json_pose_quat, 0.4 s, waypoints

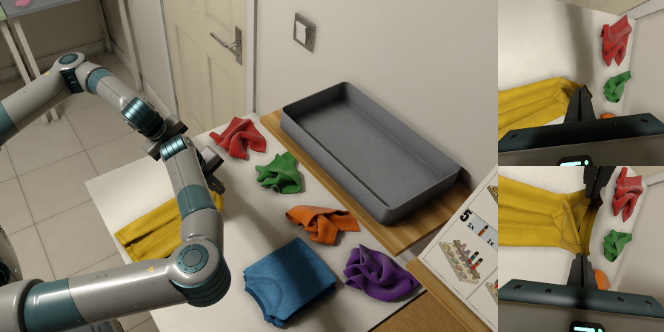R 682 -77 148, 44 9 -89, 89 11 45, 2. L 663 69 149, 46 -5 -89, 89 12 45, 3. Base. Camera 310 -815 1115, 37 58 -73, 84 -54 0
{"right": {"position": [0.682, -0.077, 0.148], "rotation": [0.139, 0.639, 0.734, 0.184], "gripper": 0.002}, "left": {"position": [0.663, 0.069, 0.149], "rotation": [0.192, 0.649, 0.723, 0.137], "gripper": 0.003}, "base": [0.000, 0.000, 0.000]}

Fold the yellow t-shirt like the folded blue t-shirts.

{"right": {"position": [0.669, -0.078, 0.152], "rotation": [0.147, 0.637, 0.731, 0.193], "gripper": 0.000}, "left": {"position": [0.650, 0.067, 0.153], "rotation": [0.197, 0.648, 0.720, 0.148], "gripper": 0.000}}
